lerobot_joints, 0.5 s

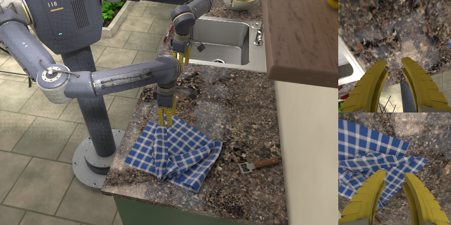R joints 81 -2 -82 68 -141 114 -12, 640 115 77, 3 1 -100, -68 74 -1, 44. L joints 62 65 -61 130 126 -123 134, 424 345 94, 0 0 -100, 50 -87 0, 37. Camera 1191 -277 837, -55 40 -73, 59 81 0
{"right_j1.pos": 80.6, "right_j2.pos": -1.5, "right_j3.pos": -81.8, "right_j4.pos": 67.9, "right_j5.pos": -140.9, "right_j6.pos": 113.9, "right_j7.pos": -12.0, "right_grip.pos": 40, "left_j1.pos": 61.8, "left_j2.pos": 65.4, "left_j3.pos": -61.2, "left_j4.pos": 130.5, "left_j5.pos": 125.8, "left_j6.pos": -123.2, "left_j7.pos": 134.1, "left_grip.pos": 34}

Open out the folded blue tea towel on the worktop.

{"right_j1.pos": 77.1, "right_j2.pos": -5.6, "right_j3.pos": -84.1, "right_j4.pos": 70.6, "right_j5.pos": -141.3, "right_j6.pos": 112.8, "right_j7.pos": 19.5, "right_grip.pos": 37, "left_j1.pos": 58.3, "left_j2.pos": 71.7, "left_j3.pos": -59.0, "left_j4.pos": 132.7, "left_j5.pos": 123.9, "left_j6.pos": -119.6, "left_j7.pos": 130.1, "left_grip.pos": 33}
